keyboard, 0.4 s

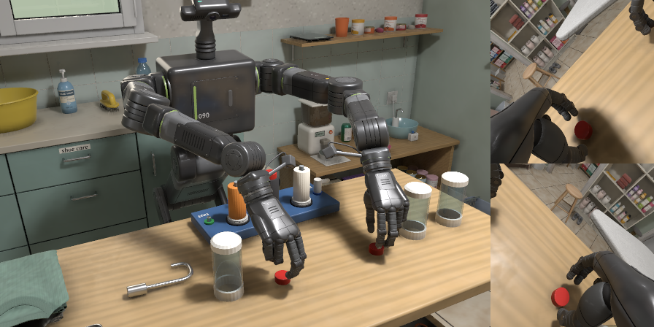R 57 534 756, 0 100 0, 56 0 -83, 47, tips 14 16 124, 24 77 125, 6 78 126, -10 40 66, -21 39 60. L 270 535 853, 0 100 0, -16 0 99, 46, tips 15 -17 124, 24 -77 126, 7 -78 125, -10 -40 66, -21 -39 60. Camera 576, -1 39 92, 100 3 0

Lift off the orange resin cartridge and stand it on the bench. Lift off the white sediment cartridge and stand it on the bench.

R> a13 r56 w26 q1 z2 thumb 0 -1 0 index 0 1 0 middle 0 1 0 L> a19 r56 w25 e4 z2 thumb 0 2 0 index 0 -1 1 middle -1 -1 0
